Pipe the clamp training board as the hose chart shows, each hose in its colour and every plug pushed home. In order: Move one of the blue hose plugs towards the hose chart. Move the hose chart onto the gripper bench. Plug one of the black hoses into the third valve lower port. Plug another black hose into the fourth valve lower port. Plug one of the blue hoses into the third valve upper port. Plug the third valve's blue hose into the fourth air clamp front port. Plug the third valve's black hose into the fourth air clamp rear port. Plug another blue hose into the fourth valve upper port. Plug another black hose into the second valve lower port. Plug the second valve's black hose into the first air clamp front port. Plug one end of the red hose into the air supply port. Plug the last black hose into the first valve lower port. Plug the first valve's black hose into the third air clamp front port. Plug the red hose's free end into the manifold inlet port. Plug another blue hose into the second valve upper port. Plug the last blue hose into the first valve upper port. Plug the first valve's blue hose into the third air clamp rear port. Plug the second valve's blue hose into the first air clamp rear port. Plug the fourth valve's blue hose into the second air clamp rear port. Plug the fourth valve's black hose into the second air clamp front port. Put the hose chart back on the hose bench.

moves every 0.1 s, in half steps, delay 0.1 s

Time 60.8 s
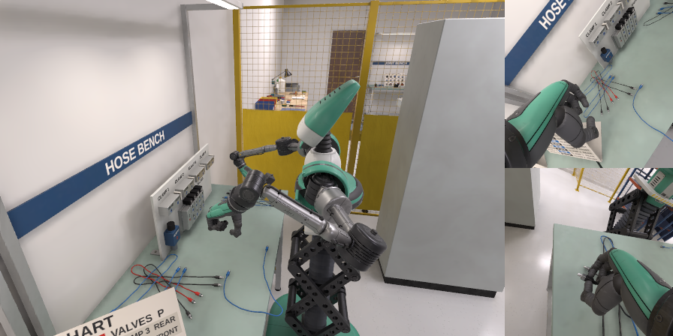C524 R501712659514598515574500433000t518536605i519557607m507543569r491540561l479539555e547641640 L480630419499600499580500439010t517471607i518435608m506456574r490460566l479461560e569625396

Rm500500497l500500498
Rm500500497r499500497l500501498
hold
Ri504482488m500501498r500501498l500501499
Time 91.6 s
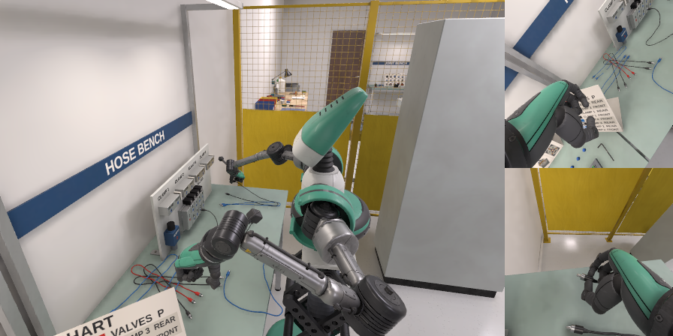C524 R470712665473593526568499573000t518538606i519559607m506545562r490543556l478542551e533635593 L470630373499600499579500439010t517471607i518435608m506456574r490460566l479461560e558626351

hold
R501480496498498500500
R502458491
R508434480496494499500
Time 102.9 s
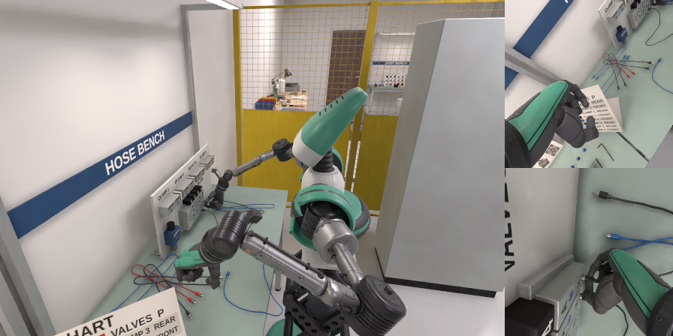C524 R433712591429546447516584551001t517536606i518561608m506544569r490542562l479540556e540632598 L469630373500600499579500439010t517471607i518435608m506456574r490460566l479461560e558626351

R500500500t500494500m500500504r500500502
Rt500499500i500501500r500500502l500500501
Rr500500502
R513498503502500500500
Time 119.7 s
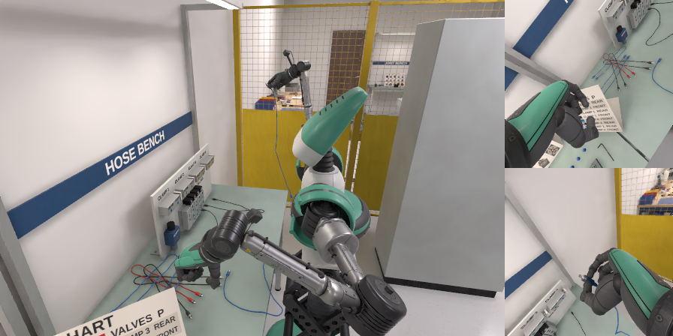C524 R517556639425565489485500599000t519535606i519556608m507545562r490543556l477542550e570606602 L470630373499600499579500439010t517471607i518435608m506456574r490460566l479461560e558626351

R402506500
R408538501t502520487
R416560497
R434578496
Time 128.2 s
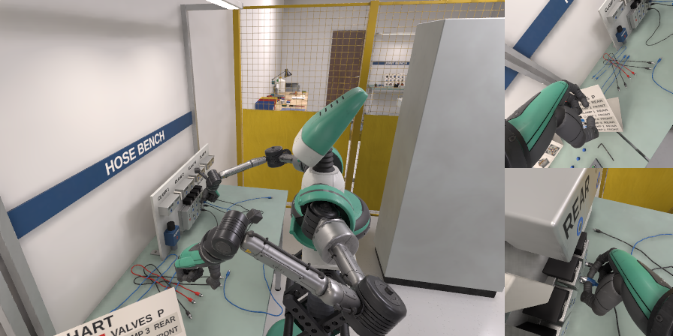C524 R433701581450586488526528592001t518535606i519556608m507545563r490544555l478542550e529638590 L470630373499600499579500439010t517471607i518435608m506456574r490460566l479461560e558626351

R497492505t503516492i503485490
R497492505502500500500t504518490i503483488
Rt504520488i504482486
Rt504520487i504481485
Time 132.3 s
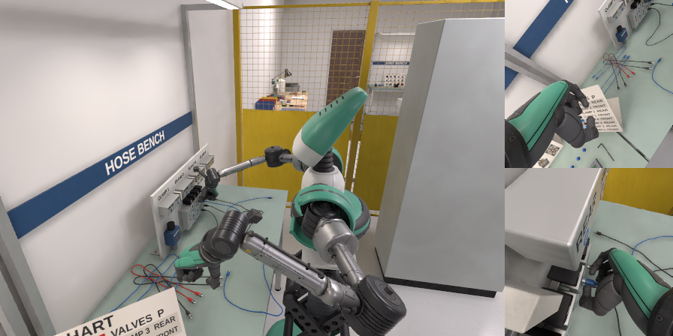C524 R433699582450586489528528592011t517529607i517566608m506543573r490541562l478540556e529637590 L469630373500600499579500439010t517471607i518435608m506456574r490460566l479461560e558626351

R532486507491526494500r500500502
R539488512486540491500r500500502l500500502
R546490517483550489500e501490504
R554492523483556487500
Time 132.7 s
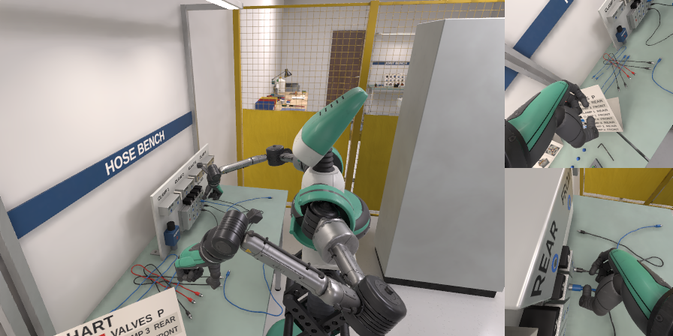C524 R441697585452588494551533579011t517529607i517566608m506543574r490541565l478540559e531636591 L470630373499600499579500439010t517471607i518435608m506456574r490460566l479461560e558626351

R561492528483558487500r500499501l501499501
R568494533483558487500
R573500538485558487500
R576504541487558486500
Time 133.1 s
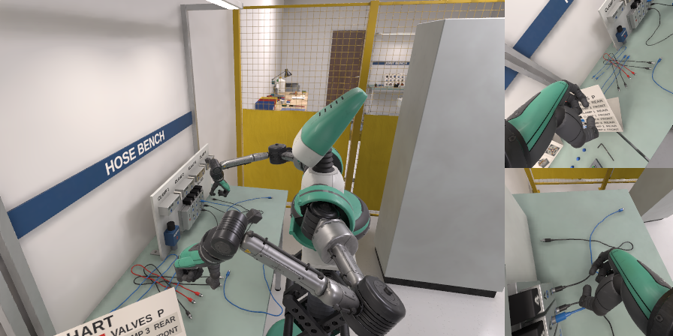C524 R454696591459591502581535548010t517529607i517566608m506543574r490540566l479539560e535636594 L470630373500600499579500439010t517471607i518435608m506456574r490460566l479461560e558626351

R577506547487560488500
R580506548489560488500
R580506550491560488500
R582508550491560488500
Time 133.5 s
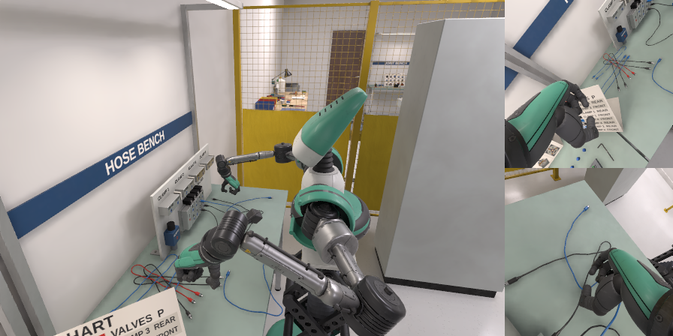C524 R470697601469595510595530508010t517529607i517566608m506543574r490540566l479539560e543636598 L470630373499600499579500439010t517471607i518435608m506456574r490460566l479461560e558626351

R581512552491560488500
R581516554493558487500
R583518552493558487500
R581518552493560487500
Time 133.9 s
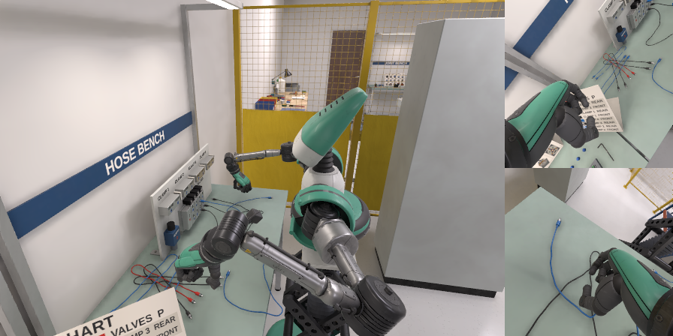C524 R488700612483597516592521466010t517529607i517566608m506543574r490540566l479539560e552636601 L470630373499600499579500439010t517471607i518435608m506456574r490460566l479461560e558626351

R577520553493560487500
R574524550495558487500
R572524548495558487500
R567524547495558487500
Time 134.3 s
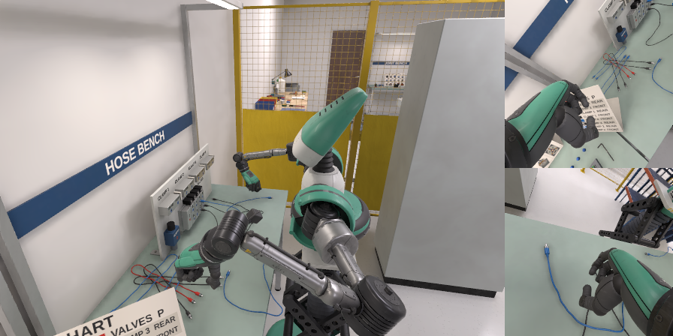C524 R504705623499599516571512431010t517529607i517566608m506543574r490540566l479539560e559636603 L470630373499600499579500439010t517471607i518435608m506456574r490460566l479461560e558626351

R561524544495560487500
R556526541496560489500
R551528538496558489500
R542528532496554489500
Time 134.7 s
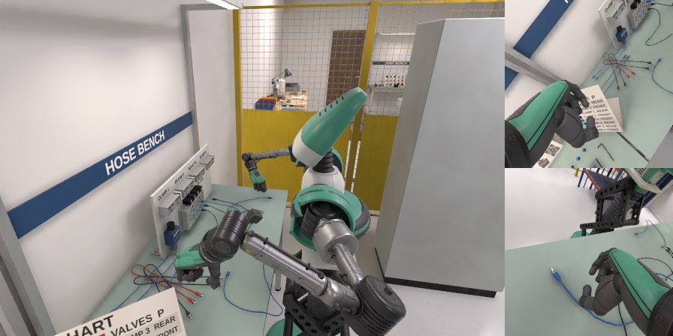C524 R516710631513599509537504407010t517529607i517566608m506543574r490540566l479539560e561637603 L470630373499600499579500439010t517471607i518435608m506456574r490460566l479461560e558626351

R530524524496548489500
R523524520496536493500
R517530515497524497500
R512526510500512498500
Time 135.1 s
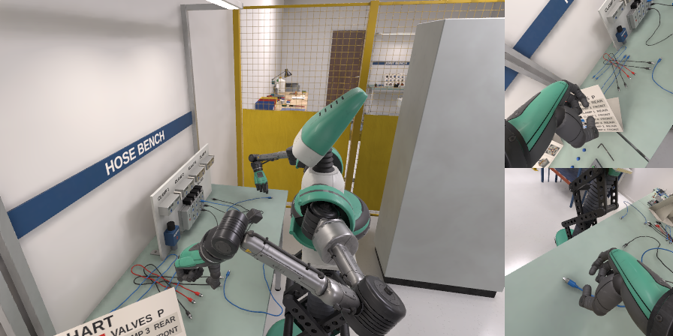C524 R522716635520598501510499401010t517529607i517566608m506543574r490540566l479539560e557641602 L470630373499600499579500439010t517471607i518435608m506456574r490460566l479461560e558626351

hold
R502502502
hold
hold
R506512501500504500500
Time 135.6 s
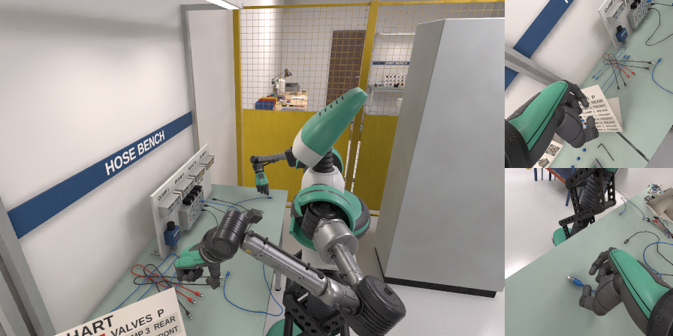C524 R523718636521598501509500400010t517529607i517566608m506543574r490540566l479539560e557642601 L470630373499600499579500439010t517471607i518435608m506456574r490460566l479461560e558626351

R514526499500508500500
R518534500500512500500
R518532500500512500500
R512530499
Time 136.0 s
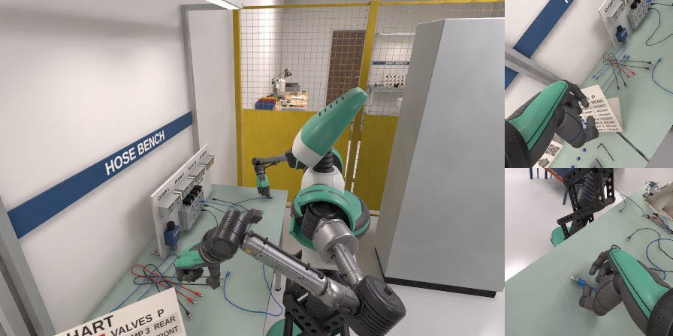C524 R526723636521598500502500400010t517529607i517566608m506543574r490540566l479539560e557645601 L470630373499600499579500439010t517471607i518435608m506456574r490460566l479461560e558626351

R506526499
R502518500
R500510500
R500504502
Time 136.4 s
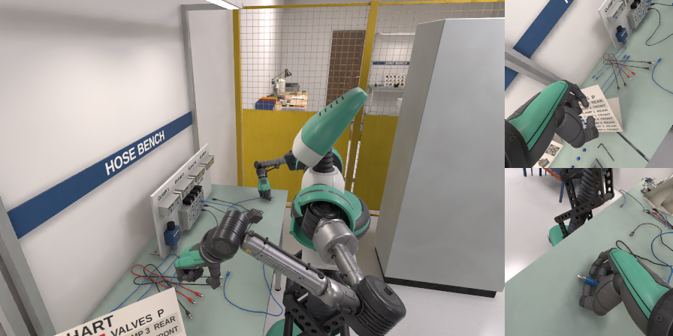C524 R527727636521598500501499400010t517529606i517566608m506543574r490540566l479539560e556647600 L470630373499600499579500439010t517471607i518435608m506456574r490460566l479461560e558626351

hold
Ri500499500
Rt500502500i500497500
Rt500504500i500495500
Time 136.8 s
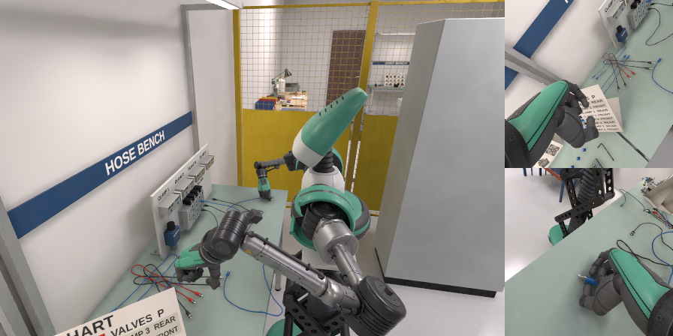C524 R527727636521598500501500400009t517530606i518565608m506543574r490540566l479539560e555647599 L470630373499600499579500439010t517471607i518435608m506456574r490460566l479461560e558626351

hold
Ri500495500
Rt500502500i500495500
R500492498
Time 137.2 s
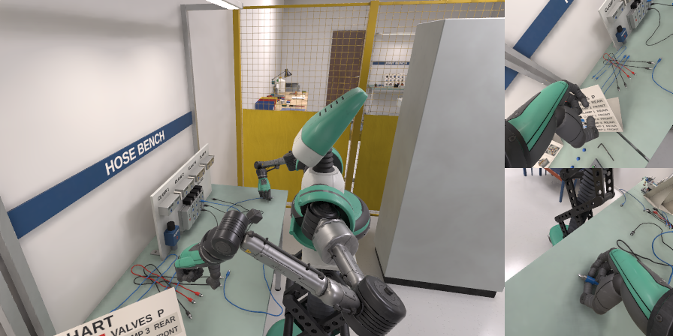C524 R527727636521598500501500400003t517533606i518559608m506543574r490540566l479539560e555647599 L470630373499600499579500439010t517471607i518435608m506456574r490460566l479461560e558626351

R500480498i500500501
R500462500t501505497i501494496m500500499r500500499l500500499
R502448500t502511494i503488492m500500497r500500497l500500497
R502436500t501507496i502491495l501500497
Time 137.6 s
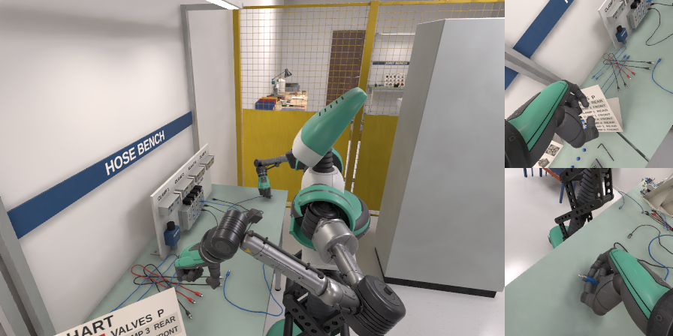C524 R527721636521598500501500400000t518535605i520557607m506543573r490540565l479539559e560643602 L470630373500600499579500439010t517471607i518435608m506456574r490460566l479461560e558626351

R500434502t501507497i501492496m500500497r500500497
R500454502m500500497r500500497l501501497
Rt501508497m500500497
Rm500500497r500500497l500500498
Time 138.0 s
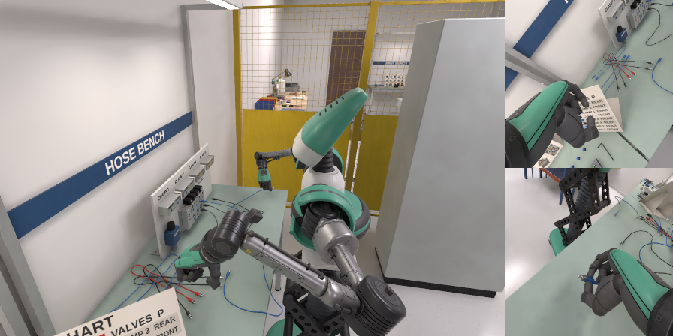C524 R527712636521598500501500400000t518535605i520557607m506543569r491540561l479540555e565638603 L470630373499600499579500439010t517471607i518435608m506456574r490460566l479461560e558626351

Ri500492496m500500497r500500497l500500498
hold
Rm500500497r499501498l500501498
R498486498
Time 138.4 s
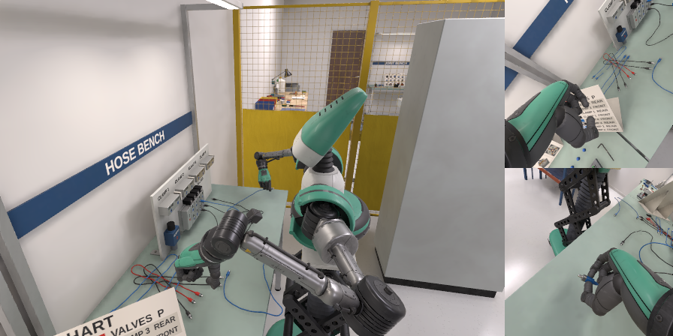C524 R527712636521598500501500400000t517535606i519557607m506543565r490540558l479540553e565638603 L470630373499600499579500439010t517471607i518435608m506456574r490460566l479461560e558626351

R497468497
R498446498501504506500m500501499r500501499l500501499
R498432498505512515500
R498418500508520529500t502510495i502490495m500501499r500501499l500501499
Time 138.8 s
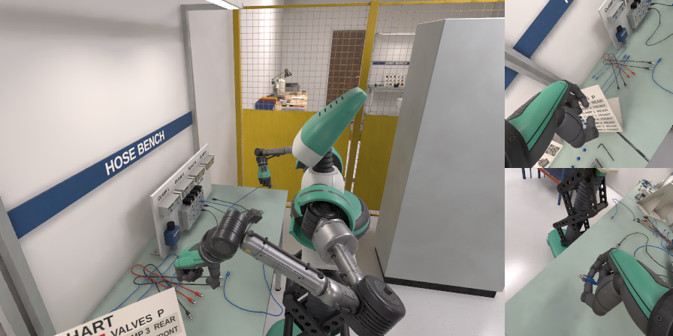C524 R526703636516599501497501400000t517535606i519557607m506544563r490541557l478541552e571633604 L469630373500600499579500439010t517471607i518435608m506456574r490460566l479461560e558626351

R498406500508530539500t502512493i502488493r500501499
R498400500507536543500t502514492i503487492r500502499
R496400499505540544500t502516491i501485490e601438474
R491404498503542544500t503518489i500484489
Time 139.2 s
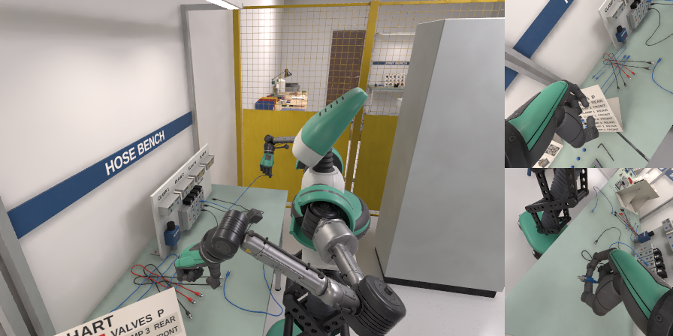C524 R524683636490599507474504404000t517536605i520556607m506545563r490543556l478542551e591618602 L470630373499600499579500439010t517471607i518435608m506456574r490460566l479461560e558626351

R487406499499544545500i503483488
R485410499495546542500
R483414497492546540500
R479420496488546539500
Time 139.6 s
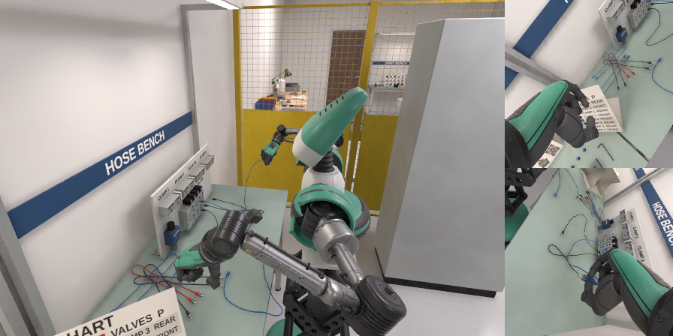C524 R520664635465593512446490417000t517536605i519556607m506545563r490543556l478542551e607612595 L470630373499600499579500439010t517471607i518435608m506456574r490460566l479461560e558626351

R477424497486546538500
R475430497483546534500e548504467
R473436500480548533500e544510468
R471444498478548533500
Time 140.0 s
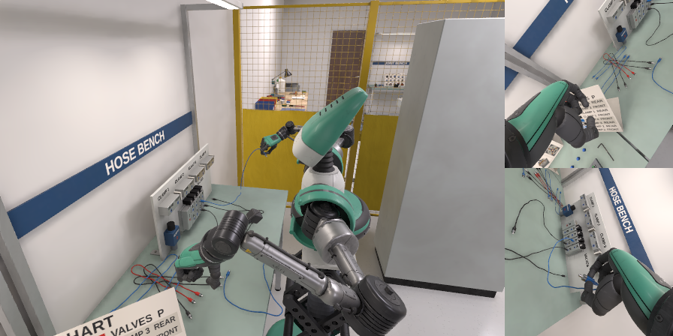C524 R515650635448584517427467441000t517536605i519556607m506545563r490543556l478542551e617611588 L470630373500600499579500439010t517471607i518435608m506456574r490460566l479461560e558626351

R471450498478546531500
R469456496476546530500
R467462497473546528500
R465470499471546527500
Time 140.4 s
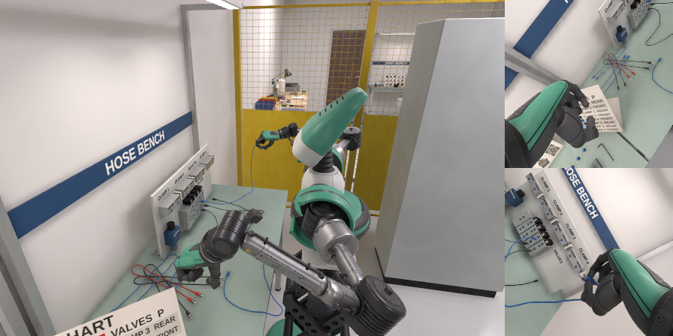C524 R508640634438575522422443474000t518536605i519556607m506545563r490543556l478542551e623612583 L470630373499600499579500439010t517471607i518435608m506456574r490460566l479461560e558626351

R463478500469544525500
R461486500466544524500
R459492500466544522500
R459498500465544520500
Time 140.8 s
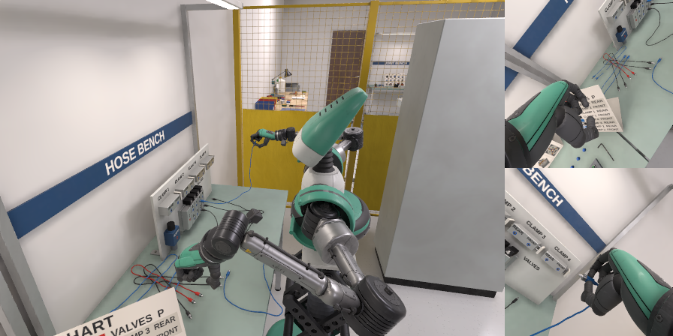C524 R500637635433570525430429513000t518536605i519556607m506545563r490543556l478542551e623612582 L470630373499600499579500439010t517471607i518435608m506456574r490460566l479461560e558626351

R457504501465544518500
R455512501463544516500
R455516501463542516500
R453522502462542514500
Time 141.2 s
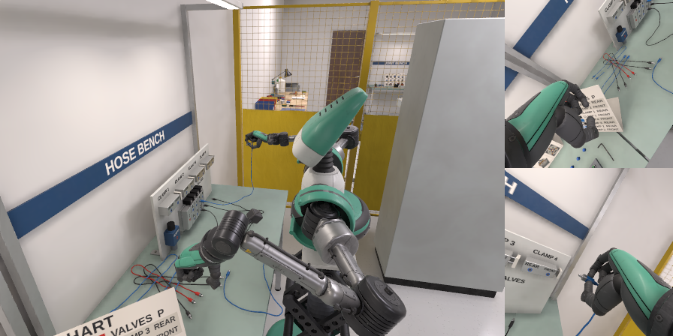C524 R491639635433569527449431551000t518536605i519556607m506545563r490543556l478542551e617612588 L470630373499600499579500439010t517471607i518435608m506456574r490460566l479461560e558626351

R451530502461542510500
R449538501459542509500
R447540503459544507500
R444544506458544505500
